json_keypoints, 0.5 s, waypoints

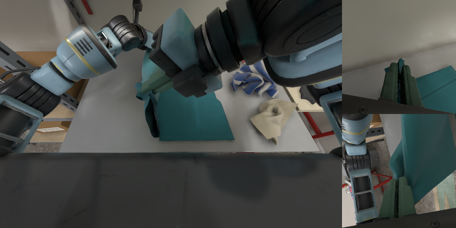R 356 43 1011, 8 74 -67, 0 -67 -74, 3. L 756 77 885, 81 -32 -49, -44 -88 -15, 6. Base. Head 0 63. Camera 207 0 1190, 46 0 -89, 0 -100 0
{"right": {"points": [347.0, -45.7, 1091.2, 356.4, 50.4, 1019.0, 356.5, 35.0, 1002.1]}, "left": {"points": [658.4, 115.8, 944.2, 749.7, 65.3, 883.5, 761.5, 88.7, 887.5]}, "base": [0.0, 0.0, 0.000], "head": [0.002, 1.098]}

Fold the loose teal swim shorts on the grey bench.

{"right": {"points": [347.4, -60.8, 1071.1, 356.5, 34.4, 997.9, 356.5, 21.0, 983.2]}, "left": {"points": [662.1, 102.8, 941.5, 751.5, 53.5, 877.1, 763.7, 76.6, 881.8]}, "base": [-0.1, 0.3, 0.000]}
